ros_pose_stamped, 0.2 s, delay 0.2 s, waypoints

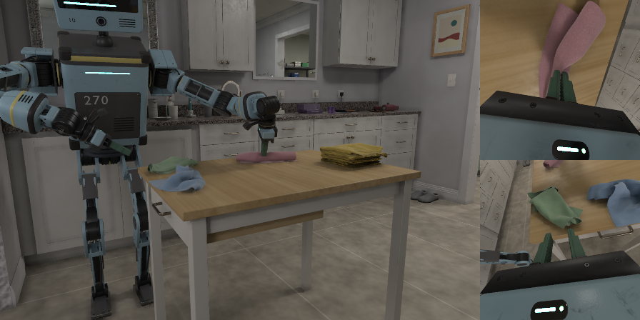R 437 10 844, 0 85 -53, 100 0 0, 30. L 490 550 801, -34 12 -93, -88 32 36, 4. Base. Camera 1630 -150 1017, -87 45 -18, 46 89 -1
right_pose: {position: {x: 0.4372, y: 0.0098, z: 0.8437}, orientation: {x: -0.619, y: -0.619, z: -0.342, w: 0.341}}
right_gripper: {position: 0.0299}
left_pose: {position: {x: 0.4901, y: 0.5497, z: 0.8009}, orientation: {x: 0.566, y: -0.804, z: -0.149, w: 0.107}}
left_gripper: {position: 0.0038}
base: {forward: 0.0000, left: 0.0000, turn_left: 0.000}

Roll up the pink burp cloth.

right_pose: {position: {x: 0.4380, y: 0.0101, z: 0.8433}, orientation: {x: -0.619, y: -0.620, z: -0.341, w: 0.340}}
left_pose: {position: {x: 0.5019, y: 0.5424, z: 0.7907}, orientation: {x: 0.561, y: -0.803, z: -0.166, w: 0.116}}
left_gripper: {position: 0.0000}
base: {forward: 0.0000, left: -0.0004, turn_left: 0.000}
